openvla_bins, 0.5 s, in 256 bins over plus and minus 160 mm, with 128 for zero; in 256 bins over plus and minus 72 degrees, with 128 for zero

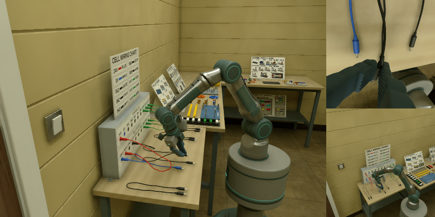R 102 229 1253, 38 78 49, 43 -62 65, 9. Base. Camera 716, 0 -94 -34

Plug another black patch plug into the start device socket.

93 103 143 125 188 153 20 128 128 128
